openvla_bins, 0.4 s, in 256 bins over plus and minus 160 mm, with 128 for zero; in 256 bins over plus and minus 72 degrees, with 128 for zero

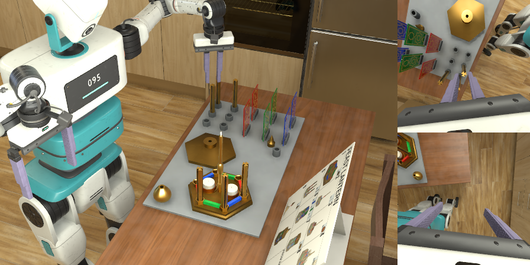R -352 104 1235, 1 79 61, -57 50 -65, 128. L 49 -189 1807, 0 79 61, -99 9 -12, 28. Base. Camera 1997, -1 -79 -61

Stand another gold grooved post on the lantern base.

128 128 128 128 128 128 255 128 131 130 128 128 128 56 128 128 128
